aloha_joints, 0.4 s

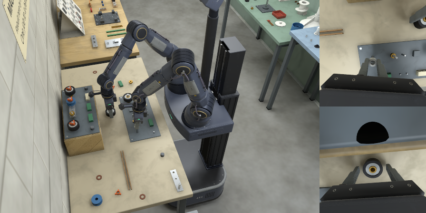R joints -25 51 -12 89 -13 48 26, 508 -69 23, 0 0 -100, 0 -100 0, 79. L joints -31 27 -15 122 -24 34 26, 389 118 70, 12 -3 -99, -18 -98 0, 23. Torso joints 530. Camera 551 1184 1304, -18 -68 -71, -97 26 0
[-0.541, 0.466, -0.269, 2.123, -0.416, 0.586, 0.453, 0.21, -0.431, 0.894, -0.210, 1.545, -0.234, 0.830, 0.459, 0.72, 0.530]

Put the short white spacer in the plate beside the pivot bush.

[-0.539, 0.482, -0.273, 2.128, -0.421, 0.564, 0.459, 0.00, -0.426, 0.909, -0.211, 1.550, -0.236, 0.806, 0.460, 0.72, 0.530]
